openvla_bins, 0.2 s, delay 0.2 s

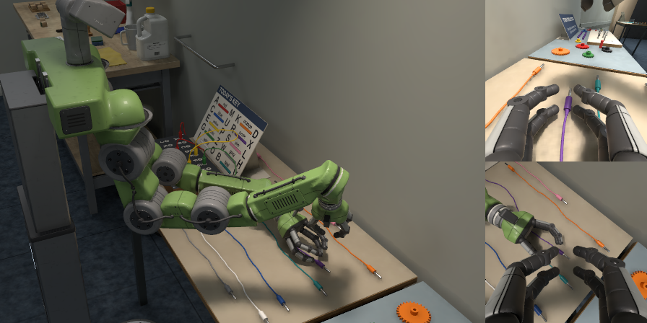R 242 181 1482, 15 54 83, 95 16 -27, 21, tips 18 -18 147, 18 19 146, -18 18 147, -18 -19 146. L 220 268 1595, 62 67 -41, -74 32 -59, 21, tips 18 18 147, 18 -19 146, -18 -19 146, -18 19 147. Base. Camera 1051, 1 -87 -49

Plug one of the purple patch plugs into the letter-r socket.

128 128 128 128 128 128 42 128 128 128 128 128 128 128 128 128 128 128 128 128 131 129 128 128 128 42 128 128 128 128 128 128 128 128 128 128 128 128 128 128 128
